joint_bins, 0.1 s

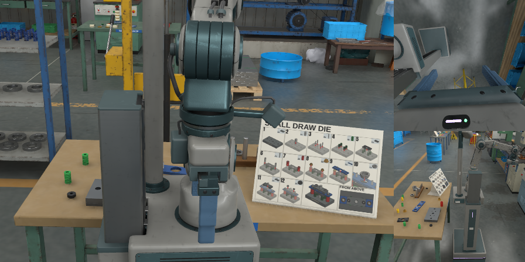R joints 100 5 2 97 0 78 -98, -1 -417 478, 0 0 -100, 0 -100 0, 110. Torso joints 615. Base. Camera -62 -952 809, 8 93 -37, 100 -8 3

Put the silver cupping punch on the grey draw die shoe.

128 128 128 128 128 128 128 255 128 134 128 140
